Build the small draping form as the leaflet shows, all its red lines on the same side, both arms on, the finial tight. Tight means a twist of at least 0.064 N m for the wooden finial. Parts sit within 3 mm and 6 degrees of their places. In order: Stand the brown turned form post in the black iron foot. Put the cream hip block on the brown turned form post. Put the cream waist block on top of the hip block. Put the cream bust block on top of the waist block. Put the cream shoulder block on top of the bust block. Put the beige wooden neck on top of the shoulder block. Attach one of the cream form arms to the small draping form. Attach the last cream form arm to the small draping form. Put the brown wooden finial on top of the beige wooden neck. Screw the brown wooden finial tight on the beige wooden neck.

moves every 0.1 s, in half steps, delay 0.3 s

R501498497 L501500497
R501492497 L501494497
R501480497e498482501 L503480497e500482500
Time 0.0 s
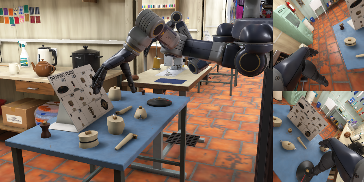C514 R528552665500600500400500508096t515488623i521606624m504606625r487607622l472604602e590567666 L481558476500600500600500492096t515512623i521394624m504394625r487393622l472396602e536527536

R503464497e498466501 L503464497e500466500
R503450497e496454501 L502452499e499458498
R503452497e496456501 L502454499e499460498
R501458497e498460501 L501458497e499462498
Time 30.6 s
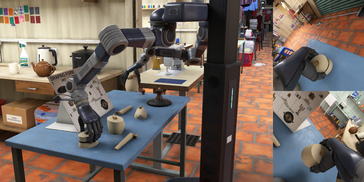C514 R497601704499600501400499509079t516501625i521595626m504596625r487592622l473593608e601564721 L445625537500600500438500578052t516488625i521421625m504421626r487425621l472426609e477521531

R595474457499506498500e567510480
R588480460499506498500e564508478
R579486465499506498500e560506478
R563496475e552504478
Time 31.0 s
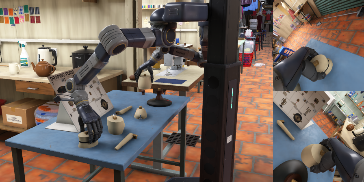C514 R518595695499600501401499514079t516501625i521595626m504595625r487592622l473593608e617567716 L445625537500600500438500578052t516488625i521421625m504421626r487425621l472426609e477521531

R545506483499502498500e540502482
R523506492
R508502497 Lt499479497m501508498
hold
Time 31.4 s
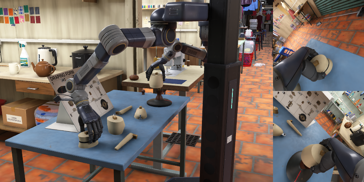C514 R533593688499600501402499518079t515501625i521595626m504595625r487592622l473593608e629569711 L445625537500600500438500578052t516488625i521421625m504421626r487425621l472426609e477521531

hold
hold
hold
R505498503
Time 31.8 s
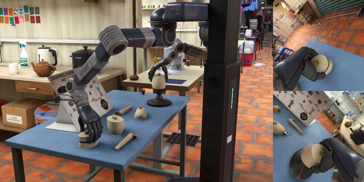C514 R534594688499600501402499518079t515501625i521595626m504595625r487592622l473593608e629569711 L445625537500600500438500578052t515488624i521421625m504421626r487425621l472426609e477521531

R506498506
R506500506501498502500
R503506503
R502508499
R502510499
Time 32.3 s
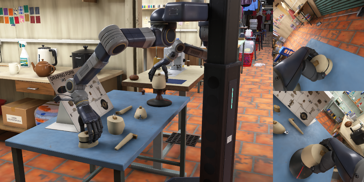C514 R535594688499600501402499518079t515501625i521595626m504595625r487592622l473593608e631568711 L445625537500600500438500578052t515488624i521421625m504421626r487425621l472426609e477521531

R503510501
R502510499
R502508499
R502508499
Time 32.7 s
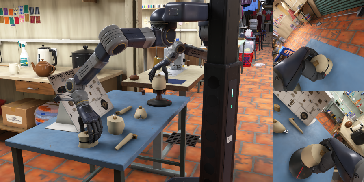C514 R535596689499600501402499517079t515501625i521595626m504595625r487592622l473593608e632568710 L445625537500600500438500578052t515488624i521421625m504421626r487425621l472426609e477521531

R502508499
R503506501
hold
hold
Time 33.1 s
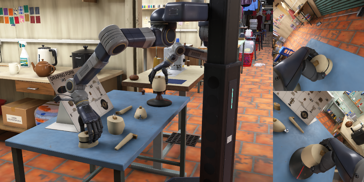C514 R535598689499600501402499517079t515501625i521595626m504595625r487592622l473593608e633569709 L445625537500600500438500578052t515488624i521421625m504421626r487425621l472426609e477521531

R503498501
hold
hold
hold
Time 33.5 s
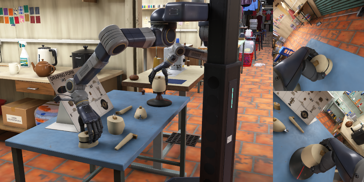C514 R535598689499600501402499517079t515501625i521595626m504595625r487591622l473593608e633569709 L445625537500600500438500578052t515488624i521421625m504421626r487425621l472426609e477521531

R502500499t499515501i500491501m500496500 L503472503500506500500
R503504501t500506500i500496500m500498500r500499500 L506444511500516500500
Rt500499500i500501500m500501500r500501500 L514422523500526500500
Rt500499500i500502500m500502500r500502500l500502499 L526416540500534500500
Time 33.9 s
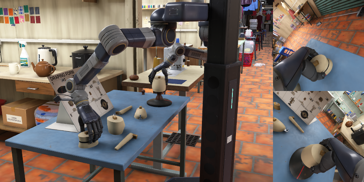C514 R534598689499600501402499517079t515501625i521595626m504595625r487591622l473593608e633569709 L445623537500600500439500579052t515488624i521421625m504421626r487425621l472426609e477520531

Rt500498500i500503500m500503500r500504500l500503499 L535426560500538500500
R503498501t500497500i500502501m500504500r500505500l500504498 L542442575500538500500
R502474499t500491499i500506499m500509500r500513500l500511495 L547462583500536500500
R502448499t500491499i500507499l500508496 L552476586500538500500e479488524
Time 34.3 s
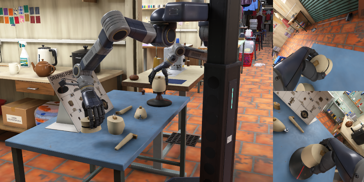C514 R535599689499600501402499517084t515498625i521597626m504597625r487594622l473594607e633569709 L450606546500600500460500592052t515488624i521421625m504421626r487425621l472426609e480505530

R502440499 L555480587502538499500
R507446502l499504498 L557480588502538499500
R524458515500502500500t500499500 L555480589500538500500
R542470532500504500500i500501500 L553482588499538498500
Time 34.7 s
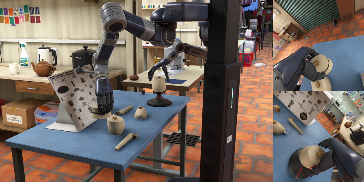C514 R535590689499600501402499517096t515489623i521604625m504606625r487606622l473603603e629567712 L461600564500600500488500599052t515488624i521421625m504421626r487425621l472426609e476500536

R565480548 L555482587499536498500
R579482558498504501500 L557482586500536500500e449526587
R586484566497504499500 L555482587502538499500e453530598
R587486570499504498500 L553484588502538499500e460524615
